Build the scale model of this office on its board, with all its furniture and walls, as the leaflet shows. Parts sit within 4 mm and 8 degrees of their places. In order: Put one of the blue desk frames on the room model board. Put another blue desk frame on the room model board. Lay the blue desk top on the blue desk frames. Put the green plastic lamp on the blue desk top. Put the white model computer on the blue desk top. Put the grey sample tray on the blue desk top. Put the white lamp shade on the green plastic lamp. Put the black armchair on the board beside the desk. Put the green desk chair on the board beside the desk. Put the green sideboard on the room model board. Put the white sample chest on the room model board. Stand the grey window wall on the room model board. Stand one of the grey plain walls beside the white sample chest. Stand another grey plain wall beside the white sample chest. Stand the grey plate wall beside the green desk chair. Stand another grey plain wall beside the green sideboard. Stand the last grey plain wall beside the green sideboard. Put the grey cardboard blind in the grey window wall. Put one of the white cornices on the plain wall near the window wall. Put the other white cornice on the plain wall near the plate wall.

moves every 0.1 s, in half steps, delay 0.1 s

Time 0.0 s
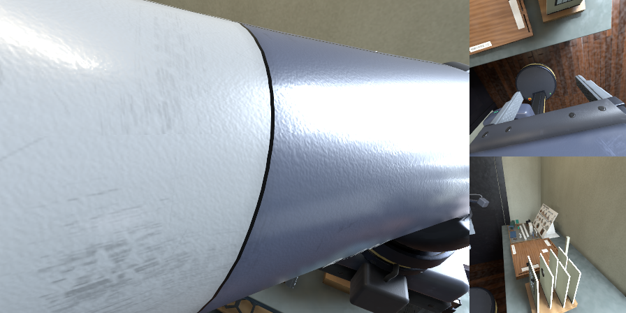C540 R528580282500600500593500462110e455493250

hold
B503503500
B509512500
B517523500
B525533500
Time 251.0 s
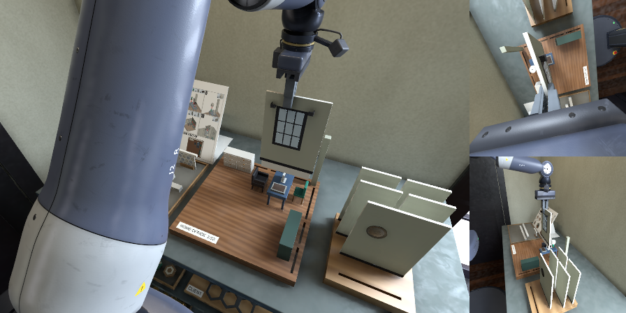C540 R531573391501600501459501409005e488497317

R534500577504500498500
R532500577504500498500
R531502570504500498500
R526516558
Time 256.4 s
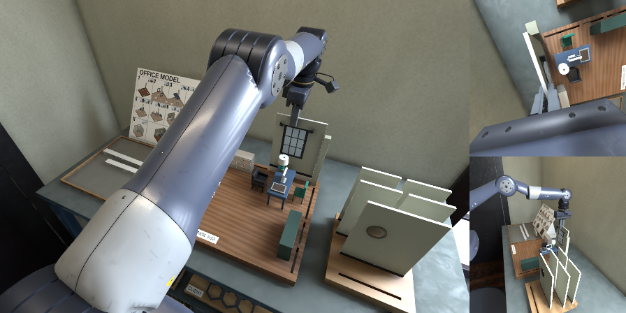C540 R543605414500600499460499409005e501534342

hold
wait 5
R500498498500500498500
hold
hold
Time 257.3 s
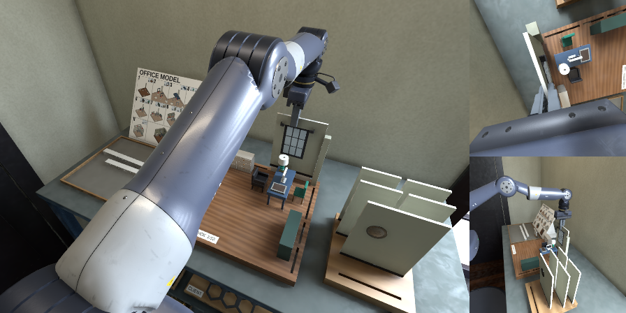C540 R543605414500600499459499409005e502534342

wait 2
R498500498
R498504498
R496504498
R498506498
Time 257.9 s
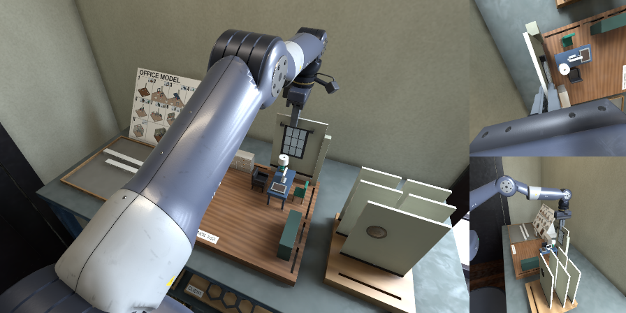C540 R543605414500600500459500409005e501534342

hold
hold
hold
hold
hold
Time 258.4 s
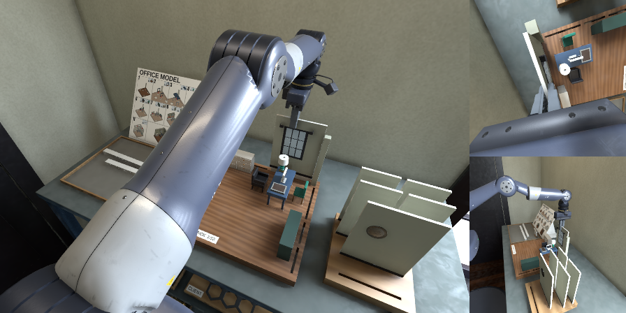C540 R543606414500600500459500409005e501534342

hold
R498498498
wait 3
R500498498
R500500498
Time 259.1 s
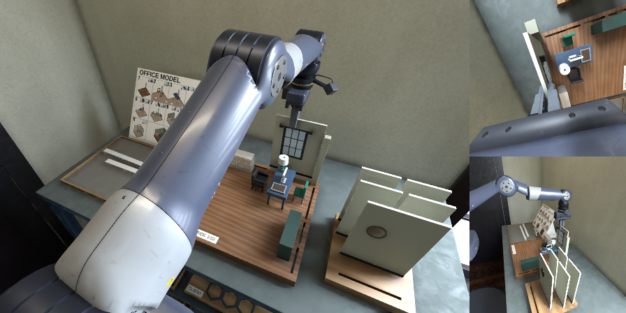C540 R543606414500600499459500409005e501534342

R500502498
R500502498
R500502496
R500502496
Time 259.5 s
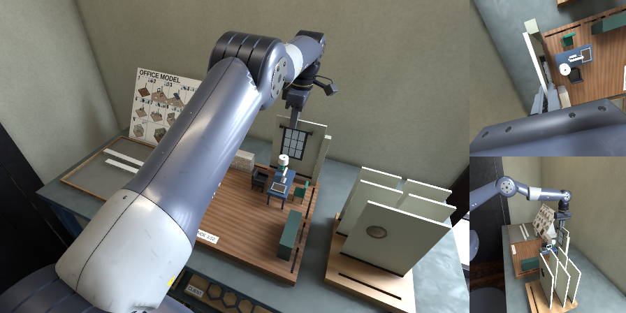C540 R543607414500600499459500409005e501535342

R500502496
hold
hold
hold
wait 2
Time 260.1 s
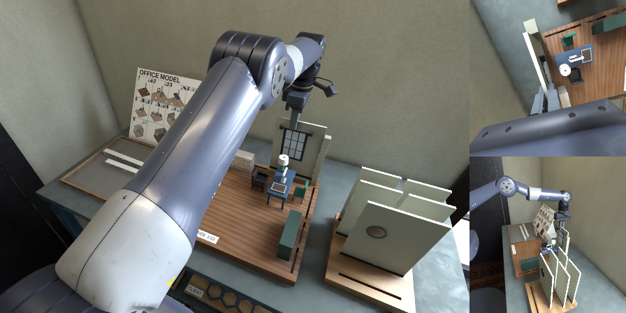C540 R543607414500600500459500409005e501535342

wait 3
R500502496
R500506496
R500508498
R500508498498500500500
R500508498
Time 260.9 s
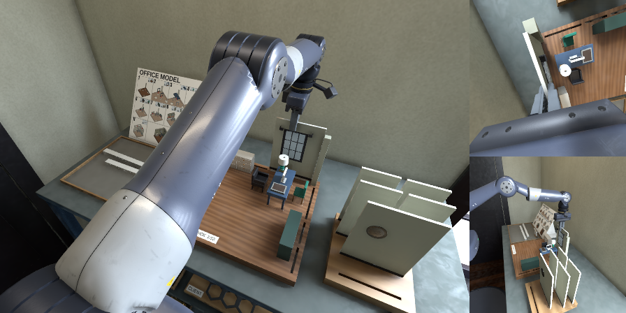C540 R543609414500600499459499409005e502536342

R500506498
R500506496
R500506496
R500504496
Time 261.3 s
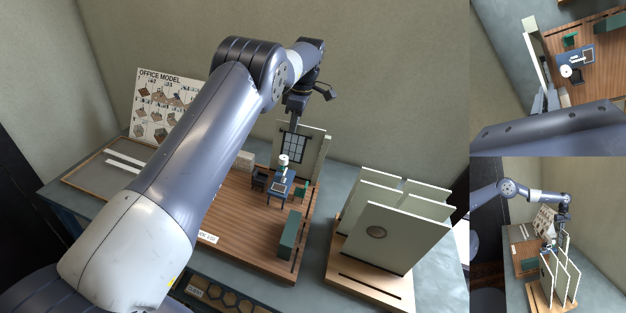C540 R543611414500600499459499409005e502536342

R500506496
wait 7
R500508496
R500510498
R500512496
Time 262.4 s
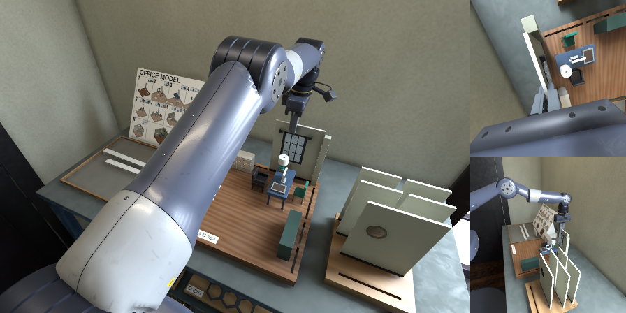C540 R543611414500600499459499409005e502537342

R500514496
hold
hold
R500510496
R500504496
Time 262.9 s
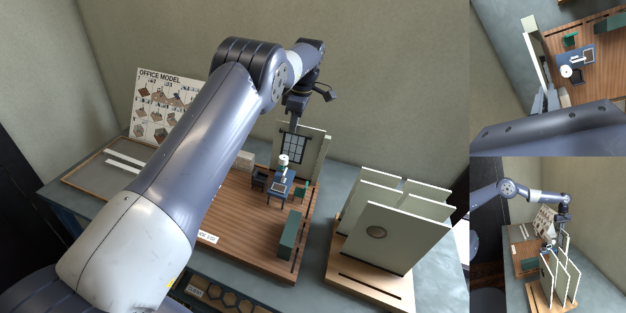C540 R543611414500600500459499409005e502537342

R498500496
R498496496
R498494496
R500492496
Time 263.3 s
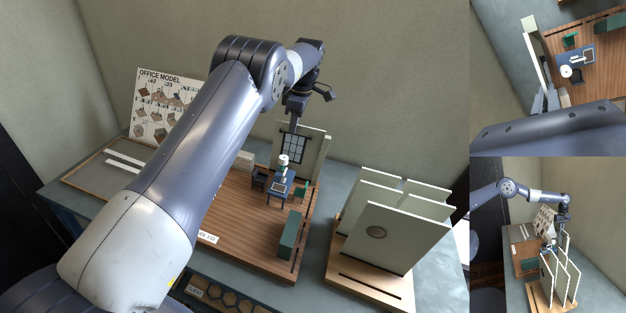C540 R543611414500600499459499409005e502536342

hold
R500496498
hold
hold
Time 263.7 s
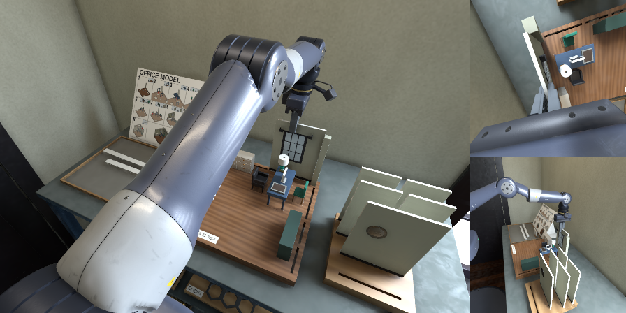C540 R543610414500600499459499409005e502536342

hold
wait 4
R500494496
R498488498
R498488498
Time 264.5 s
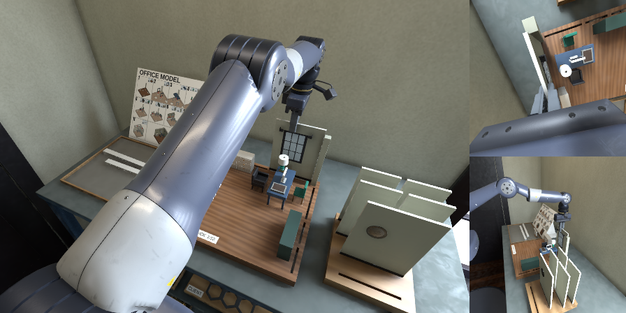C540 R543609414500600499459499409005e502536342

R498492498
R498498498
R498504498
R498508498
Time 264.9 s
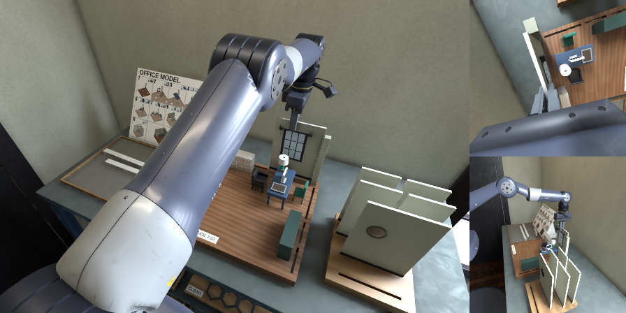C540 R543609414500600499459499409005e501536342

R500508498
R500508498
R500508498
R500506498
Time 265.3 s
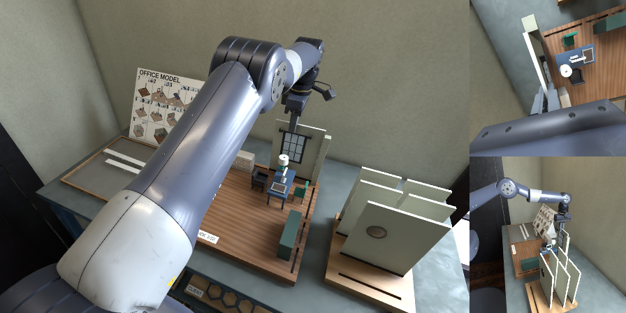C540 R543611415500600499459499409005e502537343

R500506498
R500508498
R500510498
hold
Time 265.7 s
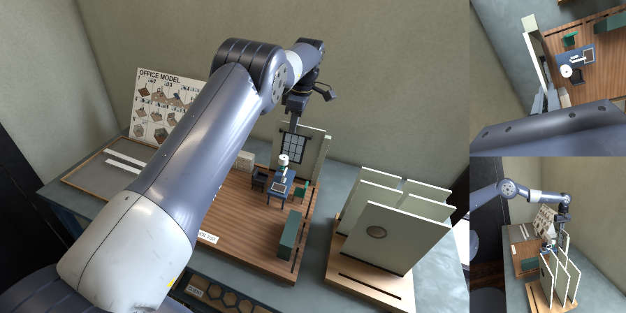C540 R543611415500600499459499409005e502537343

hold
R500506498
R500502498
R500500498
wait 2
R498498498
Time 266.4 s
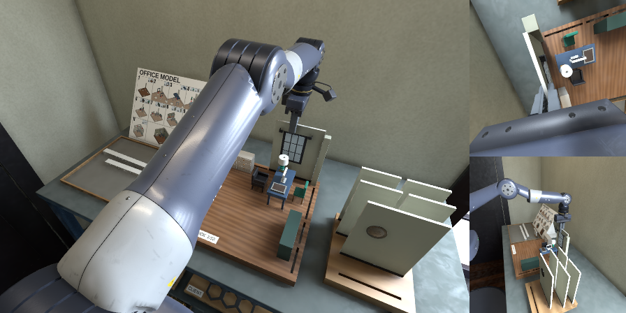C540 R543611415500600499459499409005e502537343

R498498496
hold
hold
hold
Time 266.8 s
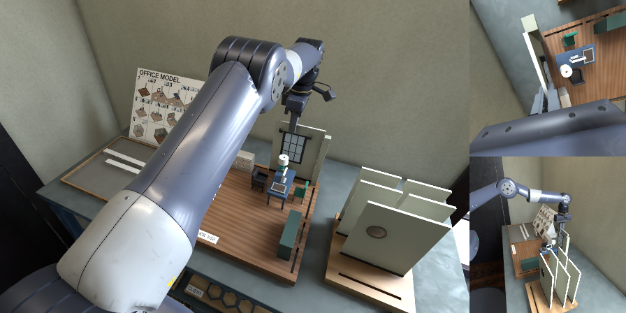C540 R543611414500600499459499409005e502536342

R500496498
R500494496
hold
hold
hold
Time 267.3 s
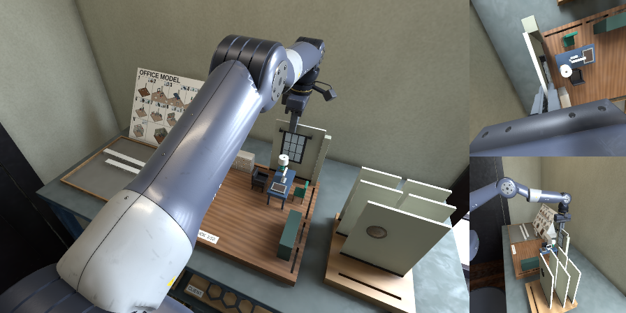C540 R543610414500600499459499409005e502536342

R500502498
R500506496
R498508496
R498510496
R498514498
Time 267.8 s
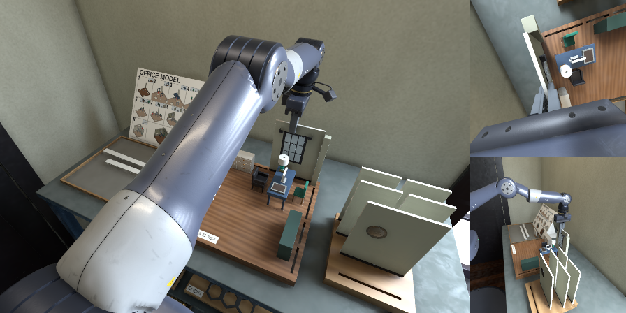C540 R543611414500600500459500409005e502536342

R500518498
R498520498
R498522496
hold
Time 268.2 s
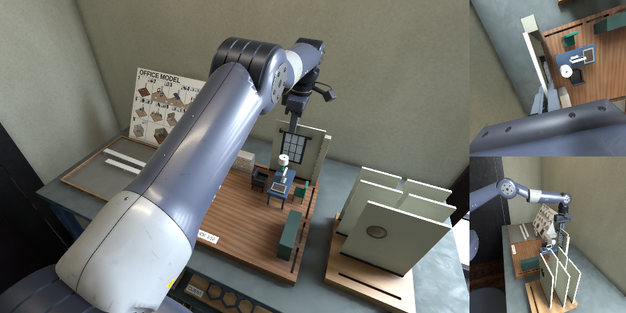C540 R543611414500600500459500409005e502537342

hold
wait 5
R498514498
R498508498
R498504498
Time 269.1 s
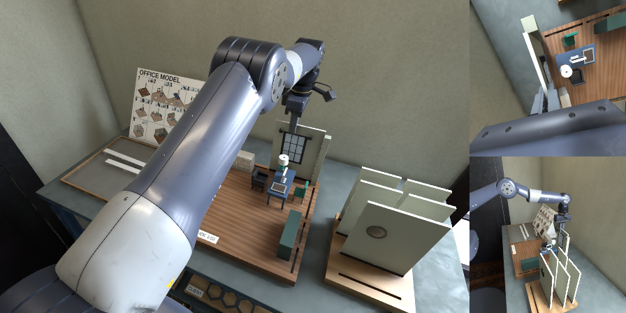C540 R543611414500600499459500409005e502537342

R498498498
R498496498
R498494496
hold
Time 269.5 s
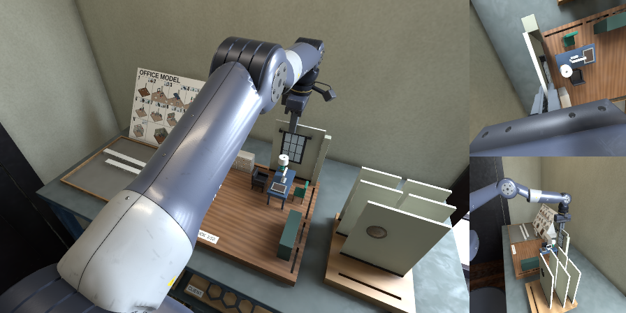C540 R543611414500600499459499409005e502536342

R500496496
hold
hold
R500500498
R500502498
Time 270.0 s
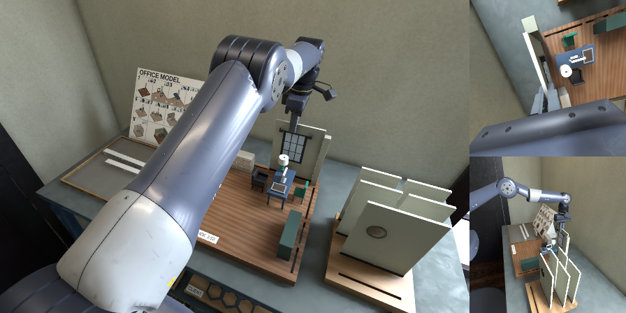C540 R543610414500600499459499409005e502536342

hold
R500502496
hold
hold
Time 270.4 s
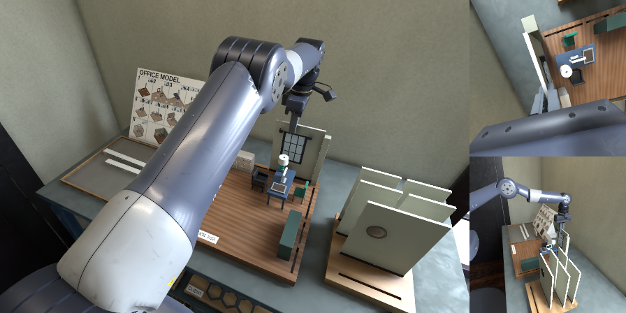C540 R543611414500600499459499409005e502536342

hold
R498500498500500500521
R498498498
R500496498
hold
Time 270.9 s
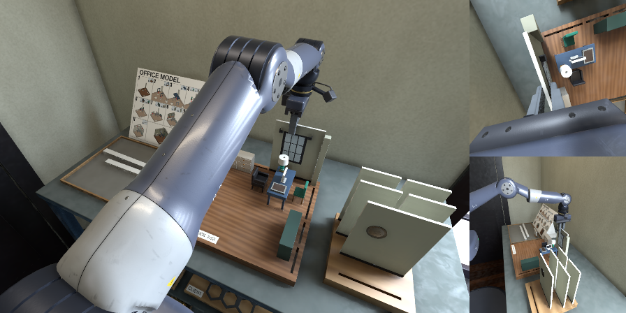C540 R543611414500600499459499409024e502536342

hold
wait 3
R500482498500500500504
R500464496
R505442490
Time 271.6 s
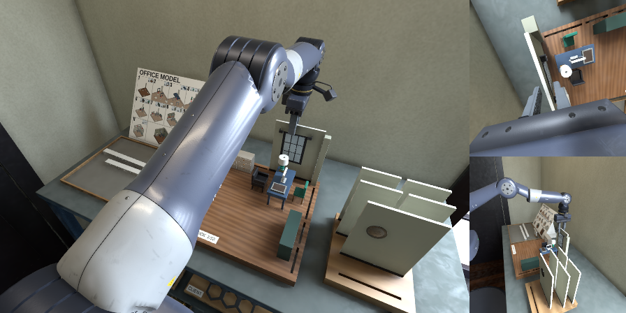C540 R543607414500600499459499409030e502535342

R511434483
R533454458
R555484434
R566496423
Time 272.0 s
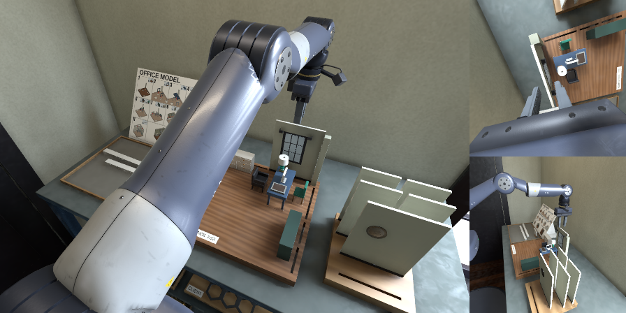C540 R548598408500600499459499409030e504527336

R564496421
R562494420500502500500
R562494422
R562494422
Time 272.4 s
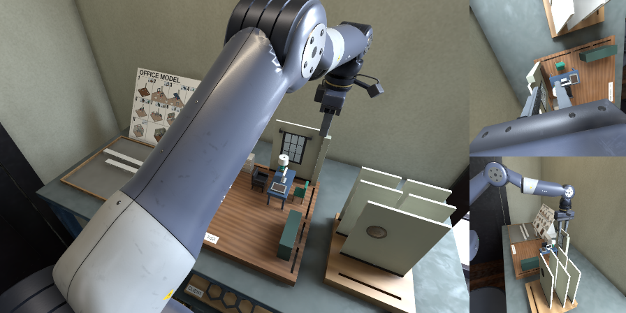C540 R562597391500600500458499409030e510520326

R562496420
R562496422
R566498423
R564498427502502498500
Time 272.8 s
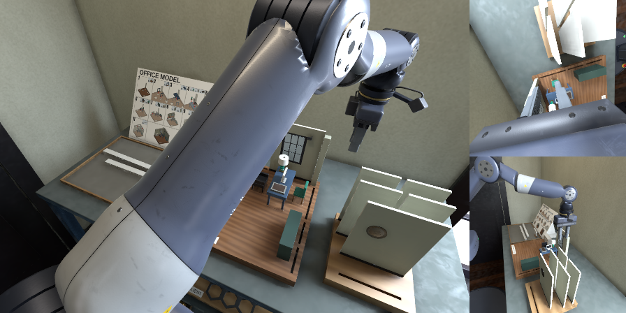C540 R578597371500600500458499409030e517517318

R553502434
R534510452
R518520475
R507516490
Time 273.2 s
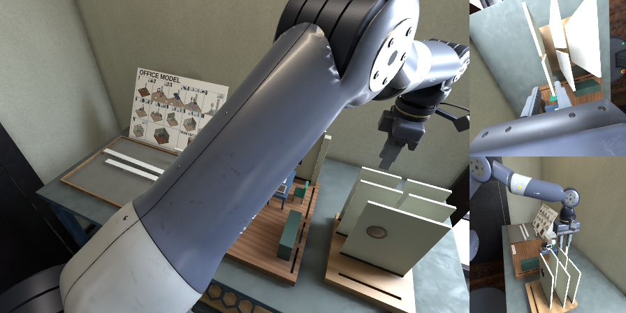C540 R586599361500600501458501409030e521517313

R500504496
hold
hold
hold
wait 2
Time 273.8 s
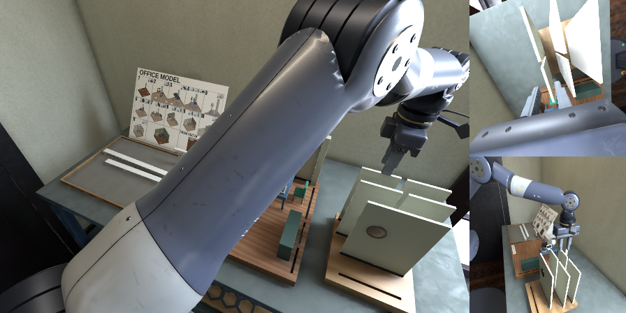C540 R587600361500600500458500409030e521518313

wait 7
R494510500500500500492
R492524501
R494538502
R498544498
R500548496
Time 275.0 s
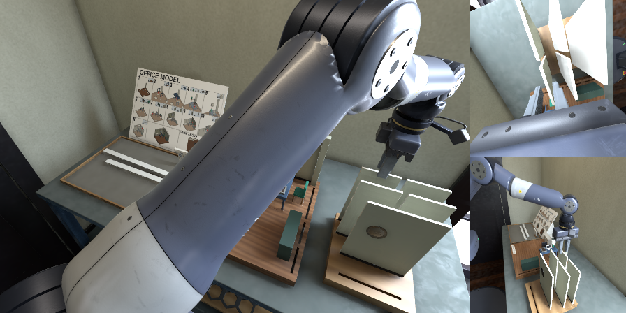C540 R586608361500600500458500409022e522520314

R500548496
R498542496
R498528498500500500500
R498514498
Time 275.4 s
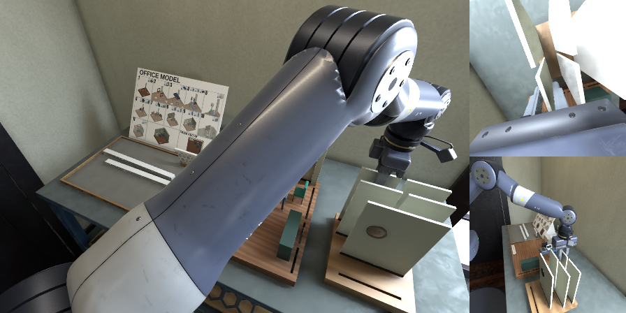C540 R586617361500600500458500409022e524524315

hold
hold
hold
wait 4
R500498500500500500492
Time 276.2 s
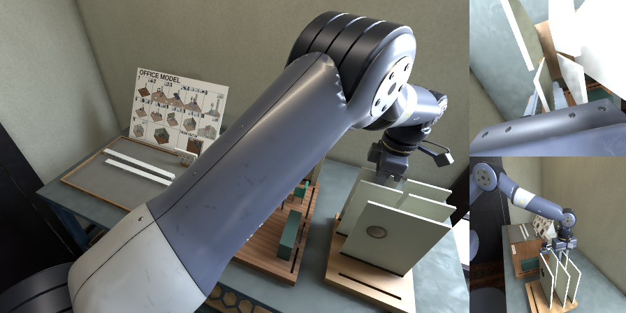C540 R586618361500600500458500409022e524524315

R500500502500500500478
hold
hold
hold
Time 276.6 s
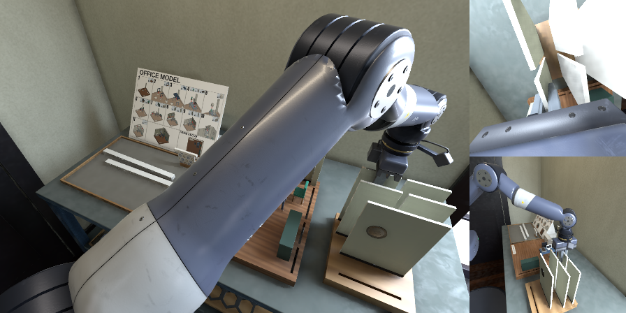C540 R586618361500600500458500409005e524525316

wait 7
R500486498
R500474500
R500462500
R498452500
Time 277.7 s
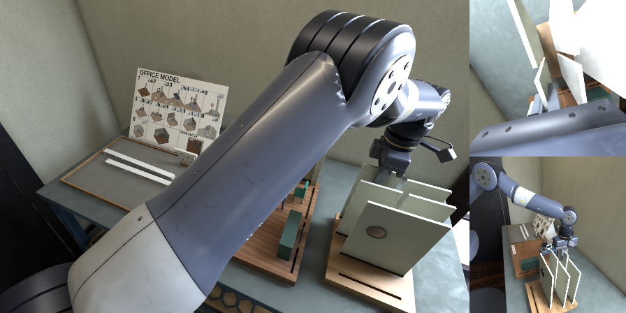C540 R587613361500600499458499409005e524523315

R496438500
R492428501500498500500
R481422507500498500500
R471426510
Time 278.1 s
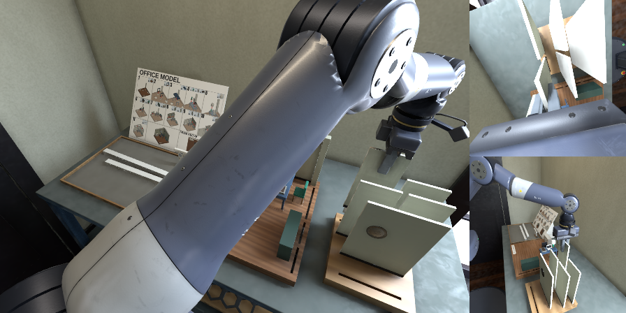C540 R585598362500600500458500409005e520516313

R457436515
R442444520
R434448525
R432452527
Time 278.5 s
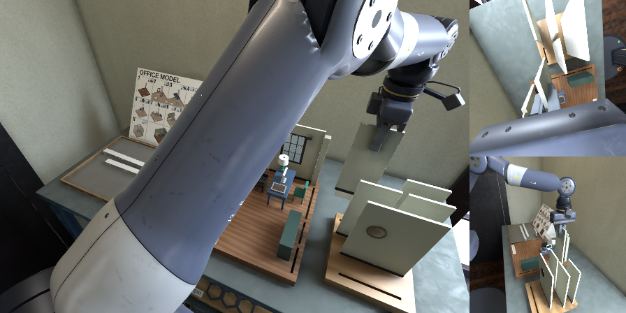C540 R573586367500600500458500409005e511508313

R428470529500498500500
R424486530
R426494531
R428496529
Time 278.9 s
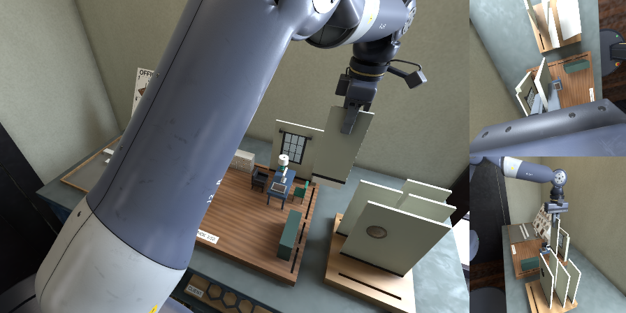C540 R557582374501600500459500409005e502501314

R428498531
R425500533
R423498532
R421498532
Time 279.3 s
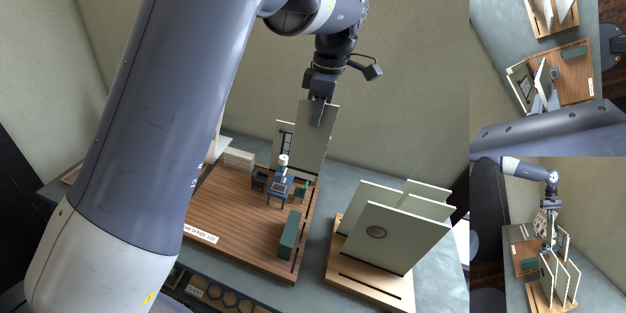C540 R541582382501600500459500409005e494498316

R423498532
R425496537
R433502541
R440508550
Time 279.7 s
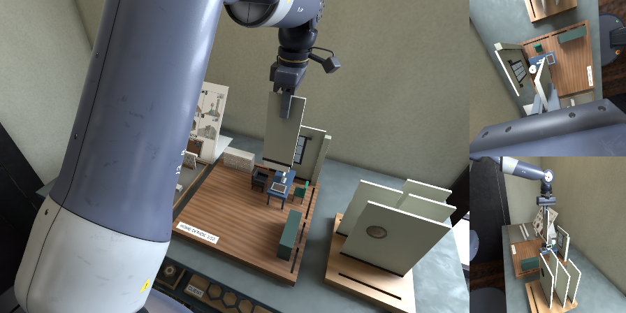C540 R523582392500600500459500409005e487498320

R444512556
R445512560
R457514563
R475516566502500500500
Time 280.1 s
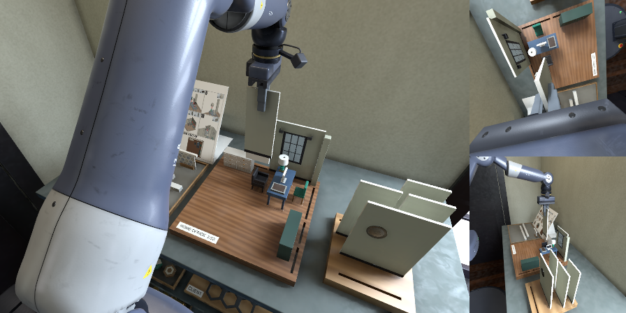C540 R514585405500600499459500409005e483504329

R501516572504500498500
R520514576506500498500
R527522568
R524536554
